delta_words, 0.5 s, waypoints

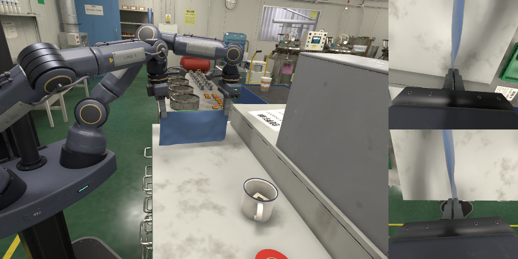R -95 305 753, 13 99 4, 26 0 -97, 3. L 145 307 818, 0 100 0, -26 0 97, 3. Camera 456, 3 43 90, 100 -6 0

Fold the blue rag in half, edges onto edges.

R right 0 tipaway 0 open 1 L right 0 tipaway 0 close 2
